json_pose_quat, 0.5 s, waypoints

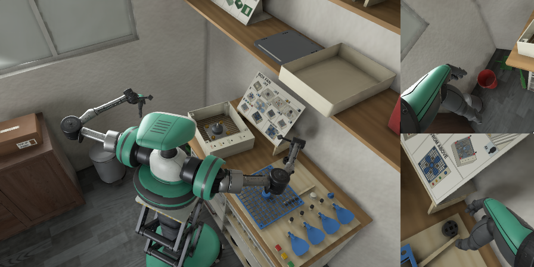R 602 -492 918, 0 2 -100, 100 -2 0, 69, tips 15 5 125, 24 89 126, 6 89 125, -10 40 66, -21 39 60. L 366 405 1095, 0 0 -100, -91 -42 0, 96, tips 15 12 123, 21 -106 124, 4 -106 125, -13 -107 122, -28 -104 102. Base. Camera -603 -473 2271, 60 30 -74, 44 -90 -1
{"right": {"position": [0.602, -0.492, 0.918], "rotation": [0.006, -0.713, -0.702, -0.006], "gripper": 0.069, "thumb": [0.015, 0.005, 0.125], "index": [0.024, 0.089, 0.126], "middle": [0.006, 0.089, 0.125], "ring": [-0.010, 0.040, 0.066], "little": [-0.021, 0.039, 0.060]}, "left": {"position": [0.366, 0.405, 1.095], "rotation": [0.002, -0.844, 0.536, 0.000], "gripper": 0.096, "thumb": [0.015, 0.012, 0.123], "index": [0.021, -0.106, 0.124], "middle": [0.004, -0.106, 0.125], "ring": [-0.013, -0.107, 0.122], "little": [-0.028, -0.104, 0.102]}, "base": [0.000, 0.000, 0.000]}

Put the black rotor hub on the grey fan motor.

{"right": {"position": [0.612, -0.490, 0.809], "rotation": [0.002, -0.735, -0.678, -0.007], "little": [-0.021, 0.040, 0.059]}, "left": {"position": [0.365, 0.405, 1.096]}}
